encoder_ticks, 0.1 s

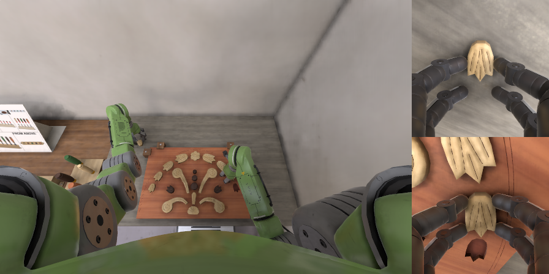R joints -17 -40 45 92 139 120 -143, 318 -127 49, 0 -1 -100, 49 -87 0, 23, tips 18 -19 146, 18 20 146, -18 23 146, -18 -23 146. L joints 24 29 4 54 147 105 63, 545 404 20, 0 0 -100, -50 86 0, 26, tips 18 21 146, 18 -22 147, -18 -21 147, -18 21 147. Torso joints 825. Base. Head 0 60. Camera 98 1 835, 49 0 -87, 0 -100 0
1857,1588,2564,3096,3626,3417,416,23,18,-19,146,18,20,146,-18,23,146,-18,-23,146,2320,2380,2094,2661,3717,3247,2766,26,18,21,146,18,-22,147,-18,-21,147,-18,21,147,825,0,0,2048,2048,2734

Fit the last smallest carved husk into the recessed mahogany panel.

1858,1589,2563,3096,3630,3414,416,25,18,-21,146,18,21,146,-18,24,146,-18,-24,146,2320,2381,2094,2660,3717,3247,2767,9,18,16,145,18,-14,144,-18,-14,144,-18,14,144,825,0,0,2048,2047,2734
